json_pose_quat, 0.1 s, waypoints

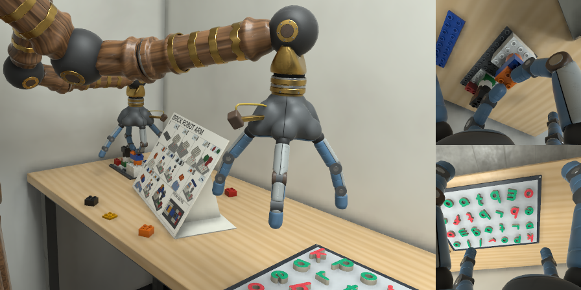R 630 26 268, 0 0 -100, 0 100 0, 195, tips 0 -110 179, 109 0 179, 0 109 179, -109 0 179. L 78 790 89, 0 0 -100, 70 -71 0, 18, tips 0 19 162, 133 0 167, -1 -19 162, -132 0 168. Base. Camera 635 -711 540, -16 96 -25, 98 17 5
{"right": {"position": [0.630, 0.026, 0.268], "rotation": [0.002, 0.000, 1.000, 0.001], "gripper": 0.195, "thumb": [0.000, -0.110, 0.179], "index": [0.109, 0.000, 0.179], "middle": [0.000, 0.109, 0.179], "ring": [-0.109, 0.000, 0.179]}, "left": {"position": [0.078, 0.790, 0.089], "rotation": [0.001, -0.926, -0.379, -0.001], "gripper": 0.018, "thumb": [0.000, 0.019, 0.162], "index": [0.133, 0.000, 0.167], "middle": [-0.001, -0.019, 0.162], "ring": [-0.132, 0.000, 0.168]}, "base": [0.000, 0.000, 0.000]}

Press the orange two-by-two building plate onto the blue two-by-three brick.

{"right": {"position": [0.631, 0.026, 0.268], "rotation": [-0.001, 0.000, 1.000, -0.001]}, "left": {"position": [0.078, 0.790, 0.096], "rotation": [-0.001, -0.926, -0.378, 0.002], "gripper": 0.020, "thumb": [0.000, 0.020, 0.161], "middle": [-0.001, -0.020, 0.161], "ring": [-0.133, 0.000, 0.168]}}
